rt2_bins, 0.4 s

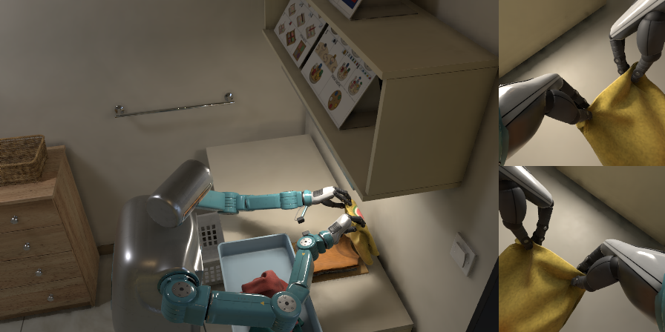R 742 25 221, 86 23 -46, 44 12 89, 3, tips 15 35 125, 20 53 126, 4 52 127. L 742 143 220, 86 -23 -46, -45 11 -89, 1, tips 15 -36 125, 20 -52 126, 4 -51 126. Base. Camera 186 -1074 1378, 12 79 -60, 98 -17 -3

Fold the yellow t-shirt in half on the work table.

0 106 128 120 126 135 128 255 128 128 128 128 128 128 128 128 128 105 128 120 131 137 128 255 128 128 128 128 128 128 128 128 128 128 128 128
